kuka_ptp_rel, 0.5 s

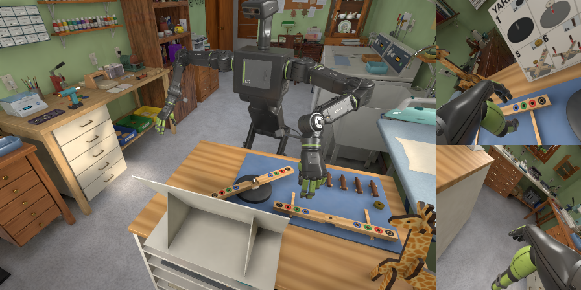R joints 63 91 -92 117 -134 34 -130, 395 -415 863, 0 0 -100, 100 0 0, 96, tips 15 -12 123, 21 106 124, 4 106 125, -13 107 122, -28 104 102. L joints 88 59 -96 84 57 -62 63, 593 409 956, -1 0 -100, -88 -47 1, 44, tips 15 -18 124, 24 -76 125, 6 -76 125, -10 -40 66, -21 -39 59. Torso joints 440. Base. Camera 1193 465 1503, -69 -46 -56, -54 84 -3

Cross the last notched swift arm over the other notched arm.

R: PTP_REL {A1 0.11, A2 0.06, A3 0.11, A4 0.07, A5 0.30, A6 0.16, A7 -0.25}
L: PTP_REL {A1 -3.08, A2 3.78, A3 2.24, A4 -15.56, A5 18.33, A6 14.04, A7 -36.36}
L: GRIP(43.6)
SET_torso({t1 -1.2})
